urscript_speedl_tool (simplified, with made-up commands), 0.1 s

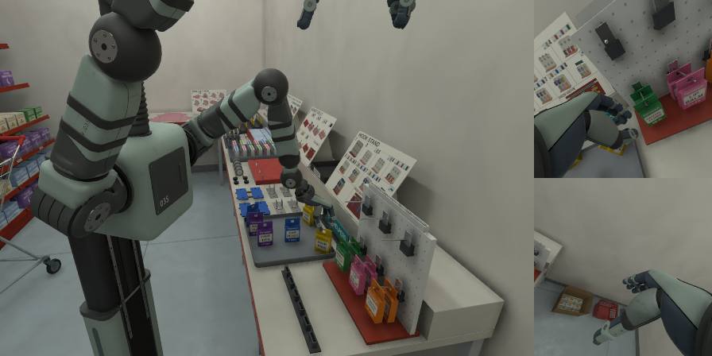R 89 -32 373, 0 100 0, 96 0 -28, 81, tips 13 -10 103, 18 89 104, 3 89 105, -11 90 102. L 187 531 880, 11 96 -26, -92 -1 -40, 17, tips 12 -24 104, 20 -54 105, 5 -54 105, -8 -34 56. Base. Camera 1523, 0 38 93, 100 0 0

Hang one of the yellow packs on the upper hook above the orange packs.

right: speedl(in_tool([0.005, -0.002, 0.000, 0.00, 0.00, 0.00]), a=5)
right: rq_move(0)
right: set_thumb([0.000, 0.000, 0.000])
right: set_index([0.000, 0.000, 0.000])
right: set_middle([0.000, 0.000, 0.000])
right: set_ring([0.000, 0.000, 0.000])
left: speedl(in_tool([-0.158, -0.079, -0.015, 0.45, -0.14, -0.84]), a=5)
left: rq_move(198)
left: set_thumb([0.000, 0.000, 0.000])
left: set_index([0.000, 0.000, 0.000])
left: set_middle([0.000, 0.000, 0.000])
left: set_ring([0.000, 0.000, 0.000])
set_base([0.000, 0.000, 0.00])
